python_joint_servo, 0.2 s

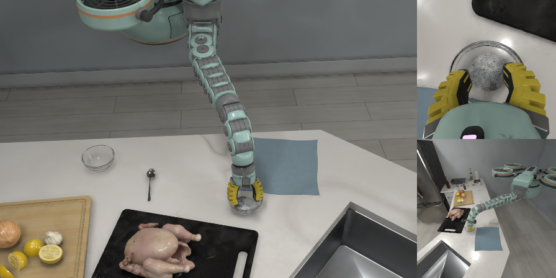R joints 50 29 -11 0 -4 -23 6, 712 -314 44, 25 -17 -95, -55 -83 0, 51. Torso joints 660. Camera 1414 -1152 1279, -53 52 -67, 72 69 -3
arm.servo_j([0.873, 0.498, -0.191, 0.008, -0.063, -0.407, 0.102])
arm.gripper.move(0.051)
torso.move(0.660)

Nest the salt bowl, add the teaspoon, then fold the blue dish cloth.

arm.servo_j([0.894, 0.498, -0.204, 0.011, -0.065, -0.413, 0.107])
arm.gripper.move(0.063)
